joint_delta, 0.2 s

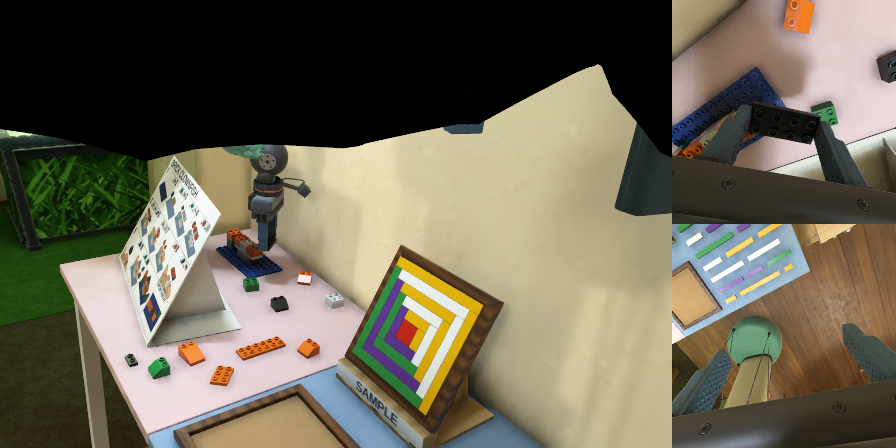R joints 65 71 -42 122 -84 115 -132, 600 -434 618, 0 0 -100, 0 -100 0, 110. L joints 71 63 -104 80 86 -58 -12, 753 602 102, 0 0 -100, -53 -85 0, 63. Torso joints 886. Base. Camera 423 -633 672, 35 86 -38, 93 -35 6

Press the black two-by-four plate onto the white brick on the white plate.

L509513486485520506296490 B500500500
